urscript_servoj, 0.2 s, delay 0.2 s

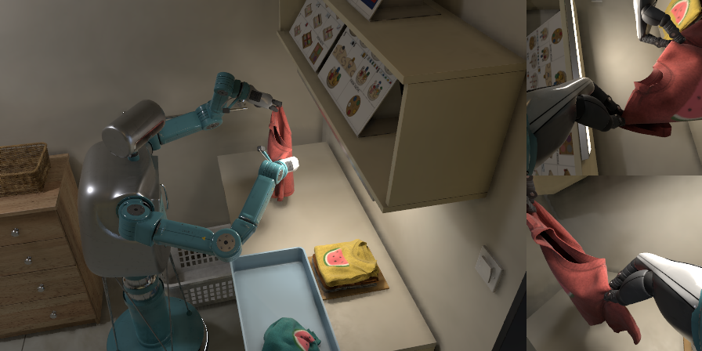R joints 85 27 -52 86 79 -59 60, 607 -9 333, -13 78 -61, 99 16 -2, 0, tips 14 38 125, 20 50 125, 4 47 126. L joints 104 13 -41 89 33 -101 -20, 617 129 500, 63 46 -62, -66 74 -11, 0, tips 15 -36 125, 23 -49 125, 3 -50 126. Torso joints 264. Base. Camera 289 -1435 1378, 14 79 -60, 98 -19 -3
servoj([1.4901, 0.4781, -0.9131, 1.5034, 1.3823, -1.0346, 1.0523]) # right
rq_move(255) # right
set_thumb([0.014, 0.038, 0.125]) # right
set_index([0.020, 0.050, 0.125]) # right
set_middle([0.004, 0.047, 0.126]) # right
servoj([1.8108, 0.2333, -0.7124, 1.5525, 0.5742, -1.7553, -0.3504]) # left
rq_move(255) # left
set_thumb([0.015, -0.036, 0.125]) # left
set_index([0.023, -0.049, 0.125]) # left
set_middle([0.003, -0.050, 0.126]) # left
set_torso([0.264])
set_base([0.000, 0.000, 0.0000])

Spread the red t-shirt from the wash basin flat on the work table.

servoj([1.6012, 0.4240, -0.9201, 1.3269, 1.5089, -1.2069, 0.7990]) # right
set_thumb([0.017, 0.059, 0.117]) # right
set_index([0.019, 0.036, 0.120]) # right
set_middle([0.005, 0.041, 0.122]) # right
servoj([1.7753, 0.2513, -0.6295, 1.5353, 0.6282, -1.7863, -0.2812]) # left
set_thumb([0.017, -0.057, 0.118]) # left
set_index([0.020, -0.037, 0.121]) # left
set_middle([0.004, -0.044, 0.122]) # left
